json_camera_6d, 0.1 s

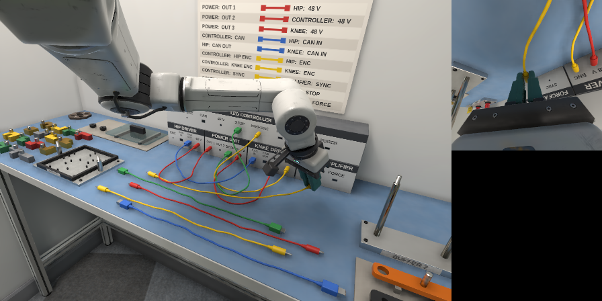R 217 80 637, 38 67 64, -56 -38 74, 11. Base. Camera 407, 4 -90 -44
{"arm": {"position": [0.217, 0.080, 0.637], "rotation": [-0.737, 0.635, -0.230, -0.558, -0.381, 0.737], "gripper": 0.011}, "base": [0.000, 0.000, 0.000]}

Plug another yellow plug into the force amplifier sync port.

{"arm": {"position": [0.224, 0.079, 0.660], "rotation": [-0.638, 0.692, -0.339, -0.699, -0.336, 0.631], "gripper": 0.000}, "base": [0.000, 0.000, 0.000]}
